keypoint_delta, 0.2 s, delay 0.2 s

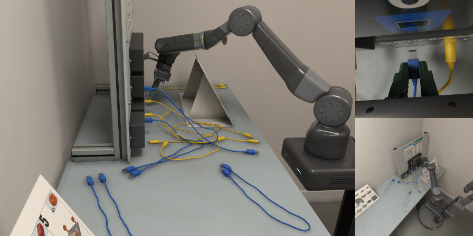R -102 538 1505, -37 93 -3, -9 0 100, 15. Base. Camera 613, 1 40 92, 100 -2 0

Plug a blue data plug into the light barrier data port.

R493500500499500515501500486 B500500500
